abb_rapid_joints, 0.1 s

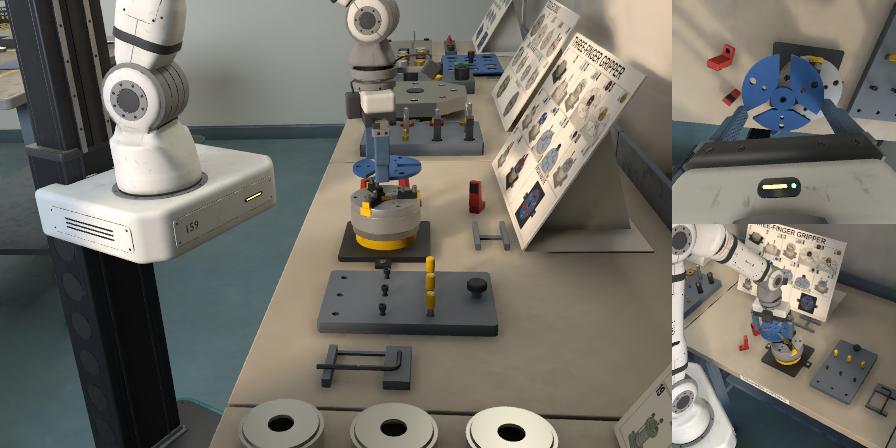R joints -20 13 128 0 38 -19, 426 132 124, 0 0 -100, 63 -78 0, 109. Torso joints 524. Base. Camera 981 -771 468, -53 75 -39, 83 56 -5
MoveAbsJ [-19.9,13.4,128.3,0.2,38.2,-19.2], vmax, fine, tool0;
g_MoveTo 108.5;
Set_torso [523.9];
Set_base [0.0,0.0,0.0];

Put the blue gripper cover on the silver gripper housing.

MoveAbsJ [-15.4,13.9,127.6,0.3,38.4,-21.2], vmax, fine, tool0;
g_MoveTo 98.9;
